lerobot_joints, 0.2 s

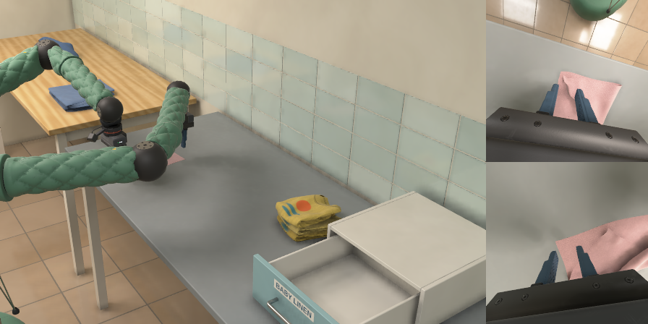R joints 94 32 -89 85 95 -95 -35, 875 -125 61, -6 0 -100, -100 3 6, 36. L joints 105 18 -100 111 101 -81 91, 621 -122 56, 1 0 -100, -1 100 0, 32. Torso joints 462. Base. Camera -136 -1909 1020, 53 72 -45, 81 -59 1
{"right_j1.pos": 94.1, "right_j2.pos": 32.2, "right_j3.pos": -88.9, "right_j4.pos": 85.2, "right_j5.pos": 95.3, "right_j6.pos": -95.4, "right_j7.pos": -35.3, "right_grip.pos": 33, "left_j1.pos": 105.5, "left_j2.pos": 17.9, "left_j3.pos": -99.5, "left_j4.pos": 111.1, "left_j5.pos": 101.0, "left_j6.pos": -80.6, "left_j7.pos": 91.5, "left_grip.pos": 30, "t1.pos": 461.9, "forward.pos": 0.0, "left.pos": 0.0, "turn_left.pos": 0.0}

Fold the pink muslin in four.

{"right_j1.pos": 94.6, "right_j2.pos": 33.1, "right_j3.pos": -89.3, "right_j4.pos": 87.9, "right_j5.pos": 95.5, "right_j6.pos": -95.1, "right_j7.pos": -28.4, "right_grip.pos": 33, "left_j1.pos": 105.7, "left_j2.pos": 17.9, "left_j3.pos": -99.7, "left_j4.pos": 111.5, "left_j5.pos": 100.3, "left_j6.pos": -80.4, "left_j7.pos": 92.0, "left_grip.pos": 30, "t1.pos": 460.3, "forward.pos": 0.0, "left.pos": 0.0, "turn_left.pos": 0.0}
